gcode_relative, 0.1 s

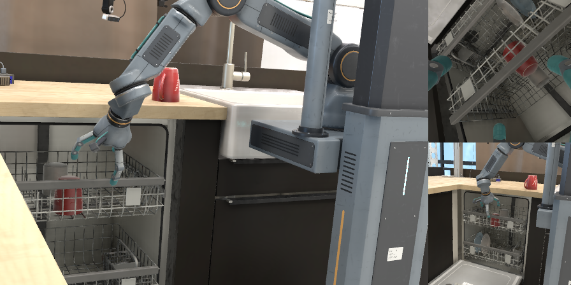R 232 597 195, 58 8 -81, 77 27 58, 121, tips 0 -69 147, 60 34 147, -60 34 147. Camera -1178 988 514, 88 -44 -17, -44 -90 8

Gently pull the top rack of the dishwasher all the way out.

G91 G1 X15.4 Y1.7 Z-10.2 A1.4 B-1.3 C-3.0 S121.5
